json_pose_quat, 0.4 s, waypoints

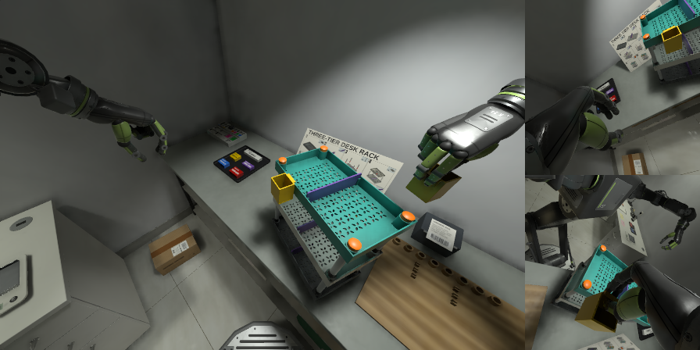R 361 -345 442, 9 6 -99, -31 95 2, 5, tips 15 36 124, 24 55 126, 6 56 125, -10 43 56, -22 42 51. L 451 267 439, 0 0 -100, -77 64 0, 26, tips 15 -26 124, 24 -67 125, 6 -67 125, -10 -41 66, -21 -39 59. Base. Head 0 43. Camera 103 -4 687, 73 0 -68, 0 -100 0
{"right": {"position": [0.361, -0.345, 0.442], "rotation": [0.051, -0.159, 0.986, 0.020], "gripper": 0.005, "thumb": [0.015, 0.036, 0.124], "index": [0.024, 0.055, 0.126], "middle": [0.006, 0.056, 0.125], "ring": [-0.010, 0.043, 0.056], "little": [-0.022, 0.042, 0.051]}, "left": {"position": [0.451, 0.267, 0.439], "rotation": [0.001, 0.424, -0.906, 0.001], "gripper": 0.026, "thumb": [0.015, -0.026, 0.124], "index": [0.024, -0.067, 0.125], "middle": [0.006, -0.067, 0.125], "ring": [-0.010, -0.041, 0.066], "little": [-0.021, -0.039, 0.059]}, "base": [0.000, 0.000, 0.000], "head": [0.000, 0.749]}

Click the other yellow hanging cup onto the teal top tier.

{"right": {"position": [0.362, -0.342, 0.442], "rotation": [0.050, -0.159, 0.986, 0.019], "gripper": 0.000, "thumb": [0.018, 0.052, 0.118], "index": [0.021, 0.045, 0.122], "middle": [0.006, 0.049, 0.122], "little": [-0.021, 0.041, 0.052]}, "left": {"position": [0.453, 0.269, 0.437], "gripper": 0.027, "index": [0.025, -0.068, 0.125], "ring": [-0.010, -0.041, 0.065], "little": [-0.020, -0.039, 0.059]}, "base": [0.001, -0.028, 0.090], "head": [0.002, 0.749]}
